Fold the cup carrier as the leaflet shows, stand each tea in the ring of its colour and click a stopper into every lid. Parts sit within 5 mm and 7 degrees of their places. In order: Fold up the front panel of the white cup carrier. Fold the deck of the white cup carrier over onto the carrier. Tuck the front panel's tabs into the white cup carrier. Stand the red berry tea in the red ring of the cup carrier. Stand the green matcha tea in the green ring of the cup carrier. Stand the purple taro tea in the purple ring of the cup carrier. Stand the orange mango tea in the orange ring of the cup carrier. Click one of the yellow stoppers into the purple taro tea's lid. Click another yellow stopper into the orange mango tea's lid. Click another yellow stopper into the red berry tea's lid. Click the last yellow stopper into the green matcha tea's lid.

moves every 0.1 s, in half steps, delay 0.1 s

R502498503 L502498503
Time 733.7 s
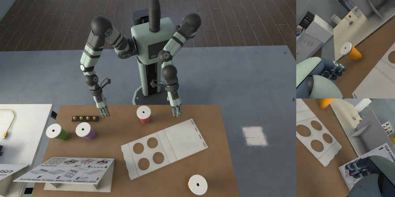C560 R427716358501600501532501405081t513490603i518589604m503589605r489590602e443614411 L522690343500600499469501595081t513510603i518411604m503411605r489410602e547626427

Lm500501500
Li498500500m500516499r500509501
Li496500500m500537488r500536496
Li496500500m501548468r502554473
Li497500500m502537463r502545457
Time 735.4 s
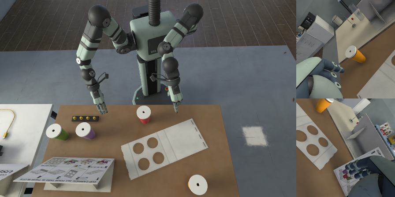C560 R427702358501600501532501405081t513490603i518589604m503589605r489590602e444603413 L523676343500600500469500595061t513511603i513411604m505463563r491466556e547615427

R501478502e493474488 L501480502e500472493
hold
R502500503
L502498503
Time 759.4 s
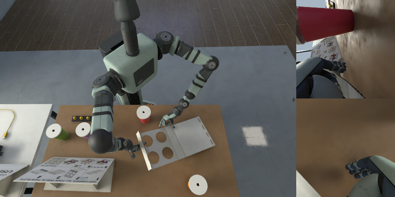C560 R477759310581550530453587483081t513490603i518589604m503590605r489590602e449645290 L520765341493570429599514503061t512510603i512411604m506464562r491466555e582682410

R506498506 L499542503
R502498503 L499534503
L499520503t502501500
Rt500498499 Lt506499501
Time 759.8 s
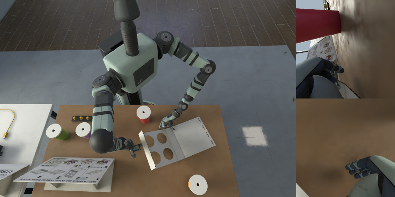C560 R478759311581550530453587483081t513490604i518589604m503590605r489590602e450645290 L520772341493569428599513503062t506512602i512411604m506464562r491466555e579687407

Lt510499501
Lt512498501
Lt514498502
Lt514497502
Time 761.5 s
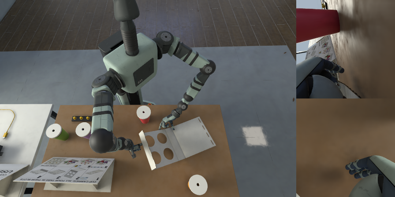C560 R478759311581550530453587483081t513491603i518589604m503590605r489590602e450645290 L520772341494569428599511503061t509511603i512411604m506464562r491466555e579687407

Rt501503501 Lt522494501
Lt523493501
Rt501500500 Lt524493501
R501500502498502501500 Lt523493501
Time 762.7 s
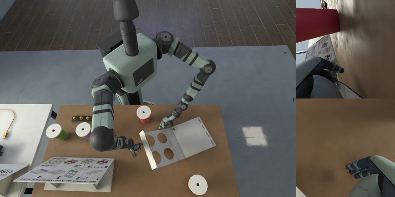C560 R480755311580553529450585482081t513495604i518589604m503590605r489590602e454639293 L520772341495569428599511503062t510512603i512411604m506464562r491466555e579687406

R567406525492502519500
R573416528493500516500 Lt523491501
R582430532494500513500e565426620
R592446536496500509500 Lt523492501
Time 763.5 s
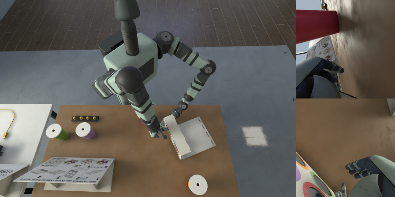C560 R512727324568570524435572476079t513498604i518589604m503590605r489590602e480608333 L521772341494568427599511502060t509510603i512411604m506464562r492466555e579686405

R603502539t501496499e532526502 Lt521493501
R602518537e535542481 Lt520493502r500500502
R597528533e541554475 Lt520493502
R589536531501502497500e540562474 Lt519493502r500500503
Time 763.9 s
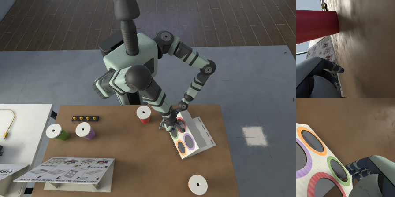C560 R531727331567570525434572476077t513500605i518589604m503590605r489590602e487613335 L521772341494568427599511502060t508509603i512411604m506464562r492466554e578687406

R580540529500500496500t502495499e541566480 Lt521494502
R567542525501500495500e537568480
R555544521502500492500t501496500e533564485 Lr500499500
R544546518502500492500t499496500e527562486 Lr500500499
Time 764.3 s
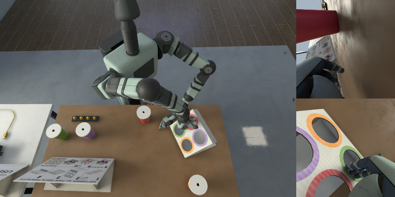C560 R552736338569568525436573477081t514495604i518589604m503589605r489590602e495626330 L521772341494569427599511503060t508509603i512411604m506464562r492466557e578687405

R533538513501500495500t499496500e522554489
R520526506 Lt521494501
R500504500t499498500 Lt522494501
R476476491498500501500 Lt523494501
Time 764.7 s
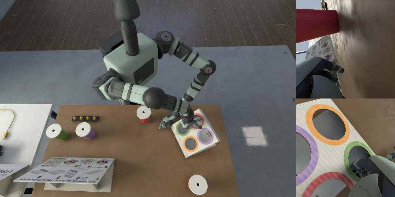C560 R559744340571566526438576478081t513490604i517590604m503590605r490590602e499636328 L521772341494569428599511503060t508509603i512411604m506464562r492466556e578686405

R451452481498500504500i501498501 Lt524494501
R431444474498500508500 L498514504
R413446468
R397456461
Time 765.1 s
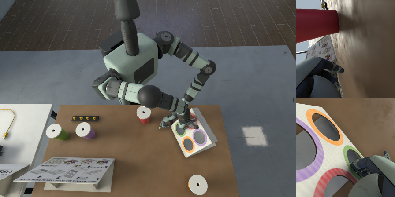C560 R550736337569568525436573477081t513490603i518591603m503590605r490590602e494628326 L520772341495569427599511503061t509510603i512411604m506464562r492466556e578686405

R383468456501500497500i500498501 Lt522493501
R376480453503500493500
R374496454505500492500i499500500
R377516455505500490500i500501500
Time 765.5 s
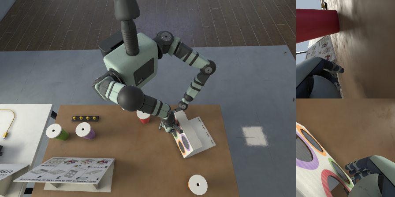C560 R531729330570567525437574477081t513490603i518588605m503590605r490590602e477617317 L520772341495569427599511503060t509510603i512411604m506464562r492466556e578686405

R387538456504502488500
R408556455505510485500 Lt521493501r500500499
R438570458505522481500
R474586460507536477500 Lt520492502
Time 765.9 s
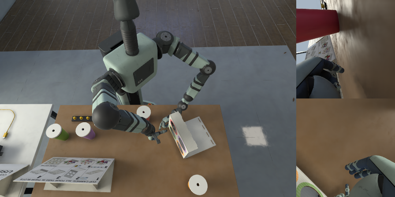C560 R505735320577559525444581482081t513490603i518588605m503590605r490590602e457622302 L520772341495569428599511503061t509511603i512411604m506464562r492466556e578686405

R497582464505538478500 Lt519492502
R501550478503524489500 Lt518492502
hold
Lt518491502
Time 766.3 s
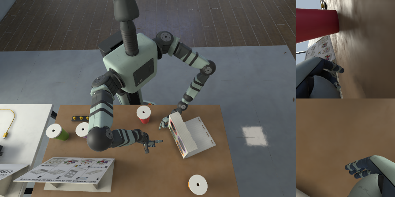C560 R502750312588547508453588496081t513490603i518588605m503590605r490590602e449641291 L520772341495569428599511503061t508511602i512411604m506464562r492466555e578686405

hold
R501500502 Lt517491503
Lt516491503
hold
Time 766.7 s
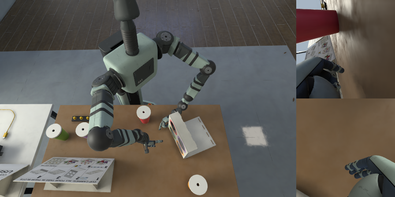C560 R502750312588547508453588496081t513490603i518588605m503590605r490590602e450641291 L520772341495569428599511503061t507511603i512411604m506464562r492466555e578686405

Lt517491503
hold
hold
Lt518491503
hold
hold
Lr500501500
R500500500 Lt519491503
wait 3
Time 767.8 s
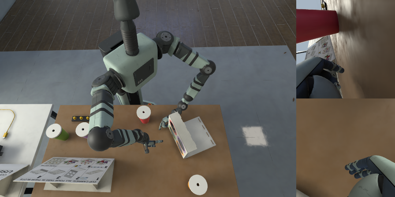C560 R502750312588547508453588496081t513490603i518588605m503590605r490590602e450641291 L520773341495569428599511503060t507510603i512411604m506464562r492467555e578687406

Lt520491503
hold
Lr500500501
hold
Lt521491502
hold
Lt523492502
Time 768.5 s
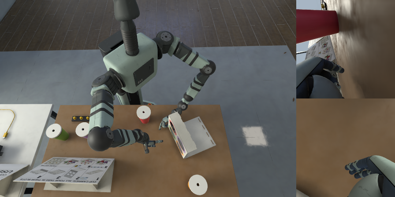C560 R502750312588547508453588496081t513490603i518588605m503590605r490590602e450641291 L520773341495569428599511503060t507510603i512411604m506464562r492466556e578687406

hold
hold
Lt523491502
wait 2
Lr500500499
Lt522491502
hold
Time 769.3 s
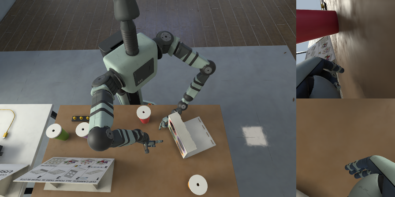C560 R502750312588547508453588496081t513490603i518588605m503590605r490590602e450641291 L520772341495569427599511503060t507510603i512411604m506464562r492466556e578687406

hold
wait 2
Lr500500501
hold
R511502503499500498500 Lt521490502
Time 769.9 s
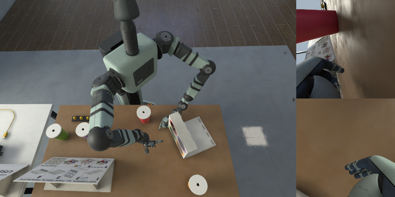C560 R502750312588547508453588496081t513490603i518588605m503590605r490590602e450641291 L520772341495569428599511503060t507510603i512411604m506464562r492466555e578687405

R544512511500498496500
R576520517500496496500
R588522522501496497500 Lt519490503
R582518523501496497500 Lt518490503
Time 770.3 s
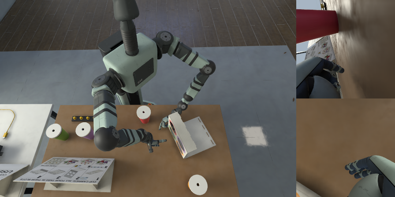C560 R510752314589545509455589495081t513490603i518588605m503590605r490590602e457644292 L520772341495569428599511503060t507510603i512411604m506464562r492466556e578687406

R568510524 Lt517490503
R558502523499500498500 Lt518490503
R554498524 Lt519491502r500501500
R553500522499500503500
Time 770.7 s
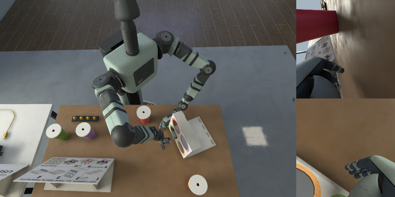C560 R524755318589544510456590495081t513490603i518588605m503590605r490590602e470647296 L521773341495569428599511503059t506509603i512411604m506464562r492466556e578687406

R553504522498500513500
R550506521497500525500
R539504518495500538500
R530504515494502548500 Lr500499500
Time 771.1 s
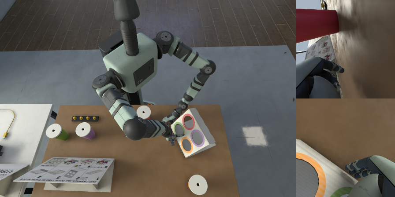C560 R536756323585552510449586494081t513489603i518588605m503590605r490590602e482647304 L521772341495569428599511504060t507510603i512411604m506464562r492467556e579687406

R526506512493502554500
R523510512493502554500
R522514510493502554500
R520512509494502548500
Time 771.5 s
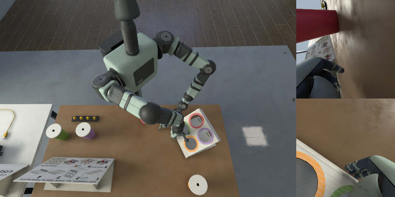C560 R542758326561579507422562491081t512488603i518588605m503590605r490590602e497646319 L521772341495569428599511504059t507509603i512411604m506464562r492466556e578686406

R511508507497500530500t501502501 Lt518492502
R502502503499500510500
Rt500502500
R496500498 Lt518494502
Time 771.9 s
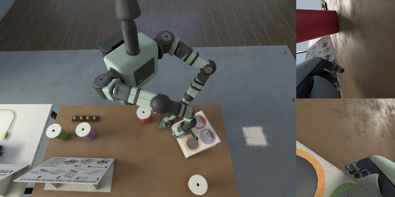C560 R544760327542591505410542490081t513489603i518588605m503590605r490590602e505652330 L521772341495569428599511503058t507508603i512411604m506464562r492466556e579686406

hold
Rt500502501
hold
Lt518494502
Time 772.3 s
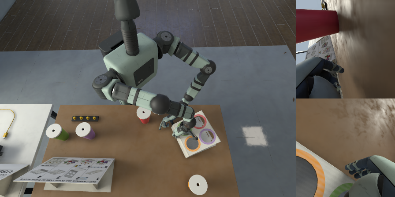C560 R544760327542591504410542490081t513490603i518588605m503590605r490590602e505652330 L521772341495569428599511503059t506509603i512411604m506464562r492466556e579687406

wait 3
Lt518495501
hold
Rt499502500
hold
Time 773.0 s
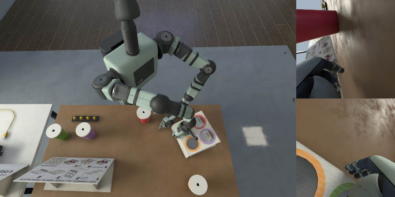C560 R544760327542591504410542490081t513489603i518588605m503590605r490590602e505652330 L521772341494569428599511503059t506509603i512411604m506464562r492466556e578687406

Lt517496501
hold
Lt517497501
hold
Lt517498501
Rt500502501
Rt500503501
hold
Rt500504501 Lt517498500
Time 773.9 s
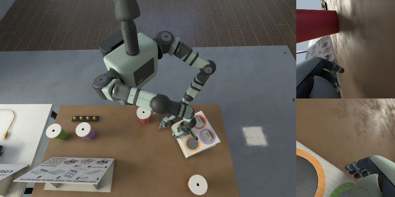C560 R544760327542591504410542490081t513490603i518588605m503590605r490590602e505652330 L521773341494569428599512503060t506509602i512411604m506464562r492466556e578687406

hold
Rt500504501 Lt515498500
Lt519498500
Lt514497501
Rt500503500 Lt513497501
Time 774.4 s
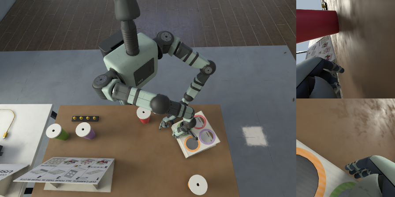C560 R544760327542591504410542490081t513491603i518588605m503590605r490590602e505652330 L521773341494569428599512503060t505510602i512411604m506464562r492466556e578687406

Rt500503500 Lt512497501
Lt511497501
Lt511497501
Rt500501500
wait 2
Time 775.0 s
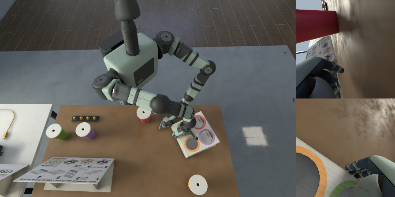C560 R544760327542591504410542490081t513492603i518588605m503590605r490590602e505652330 L521773341494569428599512503059t504509601i512411604m506464562r492466556e578687406

hold
hold
hold
hold
hold
hold
hold
hold
Rt499502500
hold
hold
hold
hold
hold
hold
hold
hold
hold
hold
hold
hold
hold
hold
hold
hold
hold
hold
hold
hold
hold
hold
hold
hold
hold
hold
hold
hold
hold
hold
hold
hold
hold
hold
hold
Rt500501501
hold
hold
Rt500502500
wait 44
R497508499
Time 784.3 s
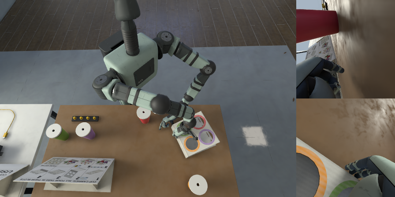C560 R544760327542591504410542490081t513493603i518588605m503590605r490590602e505652330 L521773341494569428599512503059t504509601i512411604m506464562r492466556e578687406

R497514499
R497516499
R497516499
R497514499
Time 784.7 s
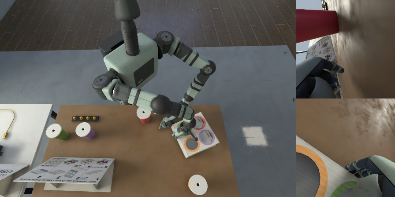C560 R544762327542591504410542490081t513492603i518588605m503590605r490590602e505654330 L521773341494569428599512503059t504509601i512411604m506464562r492466556e578687406

R497512499
R495512499
R495512499
hold
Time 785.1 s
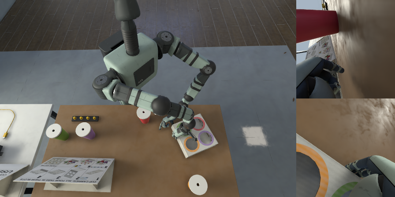C560 R544765327542591504410542490081t513492603i518588605m503590605r490591602e505656330 L521773341494569428599512503059t504509601i512411604m506464562r492466556e578687406

Rr500498501
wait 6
Rr500498500
hold
Rt501503501
hold
hold
hold
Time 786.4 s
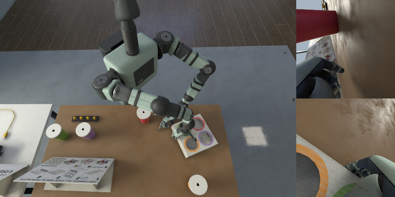C560 R543765327543590504410543490081t513490602i518588605m503590605r490590602e505656330 L521773341494569428599512503059t504509601i512411604m506464562r492466556e578687406

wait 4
Rr499499501
hold
hold
hold
Rr500499500
hold
L497498502503498505500
L496482505505496504500e503484493
L494468517512490504500e510462494
L494464541529482506500t507498501
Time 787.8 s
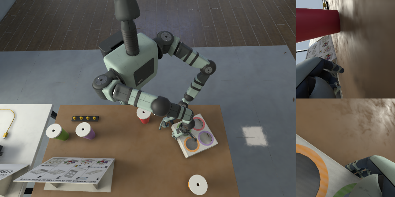C560 R543765327543590505410543490081t512490603i518588605m503590605r489590602e505656330 L521772342494570429599513505059t509508602i512411604m506464562r492466556e579686405

L508466563544470506500t500502501
L535466574549454503500t499504501
L561464575550440498500t498503500
Rt502504501 L579462576552434494500t501502500
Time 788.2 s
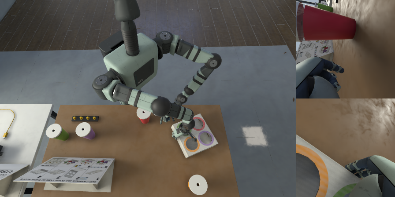C560 R543765327543590505410543490081t512490603i518588605m503590605r489590602e505656330 L524765354505586450595512530059t514509603i512411604m506464562r492466556e584673410

L589464570552432497500t499501500
R497504499r500499500 L596470559550432498500e505414535
L607476543542434507500e502432546
L619482527527434526500e505462574
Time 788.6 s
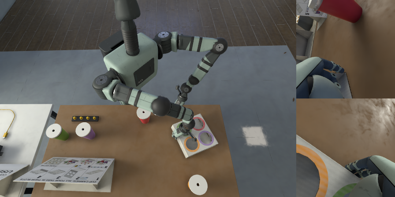C560 R543765327543590505410543490081t513490603i518588605m503590605r489590602e505656330 L543758370522597491569491571061t513511603i512411604m506464562r492466556e587656419

L628490512515434540500e507488585
Rr501499501 L634496501509434546500e505512570
L633502488506434545500
L619506477506436545500
